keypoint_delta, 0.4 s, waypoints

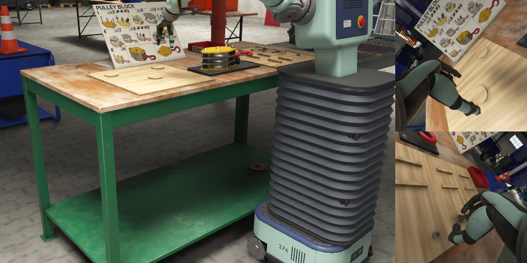R 503 301 2145, -1 100 0, -97 -1 24, 17, tips 14 19 90, 14 60 92, 6 36 62. L -122 253 1618, 0 100 1, 67 0 -75, 48, tips 13 2 105, 12 -81 106, 5 -37 62. Base. Camera 1248, 0 35 94, 100 -1 0

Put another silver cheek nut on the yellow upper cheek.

R518544515506500496499501505t500500500i500500500m500500500 L500500501497500503503500496t500500500i500500500m500500500 B500500500
